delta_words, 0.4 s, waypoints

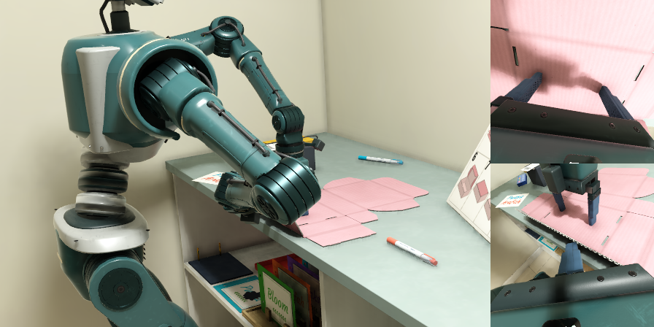R 8 494 1469, 31 50 81, 93 0 -36, 0. L 77 524 1592, 1 100 0, 32 0 -95, 110. Base. Camera 1338, -2 25 97, 100 8 0

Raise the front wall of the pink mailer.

R left 12 down 12 near 6 tipaway 0 open 1 L left 2 down 6 near 1 tipaway 0 open 1 B500500500
